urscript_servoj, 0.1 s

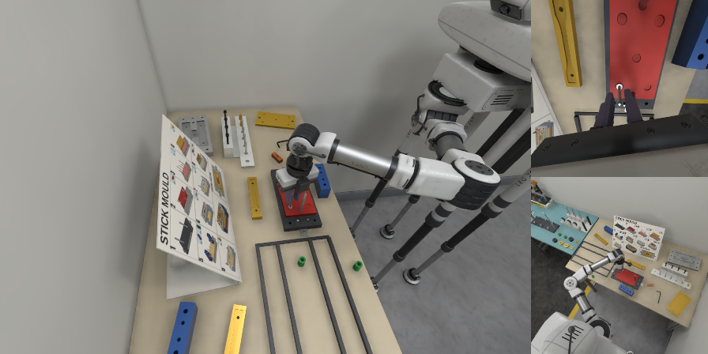R joints -67 101 88 101 79 90 41, 727 135 944, 0 0 -100, -97 -25 0, 18. Torso joints 613. Base. Camera 924 589 1564, -15 -65 -74, -98 17 5
servoj([-1.1654, 1.7637, 1.5397, 1.7685, 1.3771, 1.5656, 0.7163])
rq_move(212)
set_torso([0.613])
set_base([0.000, 0.000, 0.0000])

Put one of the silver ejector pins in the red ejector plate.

servoj([-1.1655, 1.7678, 1.5348, 1.7666, 1.3722, 1.5696, 0.7177])
set_base([0.000, 0.000, -0.0002])
